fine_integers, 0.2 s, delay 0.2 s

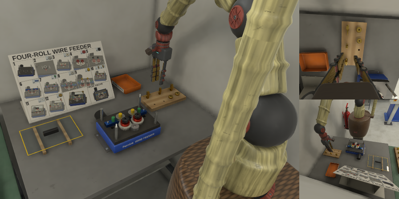R 691 -129 128, -1 1 -100, -98 -22 0, 34. Base. Camera -198 441 726, 71 -42 -57, -46 -88 8
69094,-12947,12791,-24497,19605,158,3391,0,0,0

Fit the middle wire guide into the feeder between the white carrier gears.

70897,-15913,9911,-23568,20763,-17,3390,-9,-7,-2
